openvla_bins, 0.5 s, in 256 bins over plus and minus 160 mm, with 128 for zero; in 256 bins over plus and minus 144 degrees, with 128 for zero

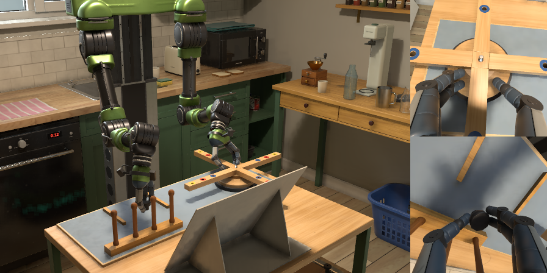R -198 223 1637, 3 88 48, 21 -48 85, 26, tips 0 -21 146, 12 21 146, -12 22 147. L 96 113 1967, 36 93 -11, -76 22 -60, 48, tips 0 33 145, 12 -32 147, -12 -32 146. Base. Camera 847, 0 -94 -34

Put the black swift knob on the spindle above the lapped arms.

128 128 128 128 128 128 48 128 128 128 128 128 128 128 128 128 123 103 126 128 128 128 100 128 128 128 128 128 128 128 128 128 128 128 128
